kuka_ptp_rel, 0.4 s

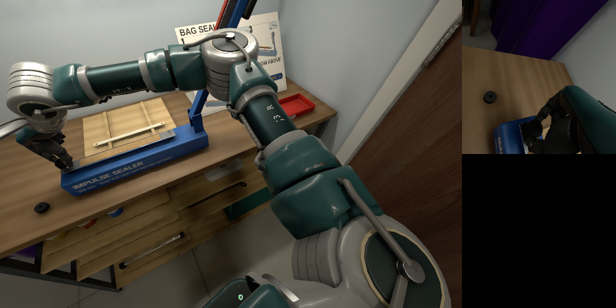R joints 101 19 -97 88 -101 56 -143, 599 104 103, -1 0 -100, 79 61 0, 11, tips 16 28 124, 15 64 126, 7 45 63, -10 43 56, -22 42 51. Torso joints 513. Base. Camera 115 -49 470, 51 -40 -77, -62 -79 0

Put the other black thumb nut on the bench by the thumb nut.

PTP_REL {A1 1.46, A2 -0.45, A3 0.70, A4 -0.34, A5 0.87, A6 1.51, A7 0.21}
GRIP(0.0)
SET_thumb({thumb_x -1.0, thumb_y 0.0, thumb_z 0.0})
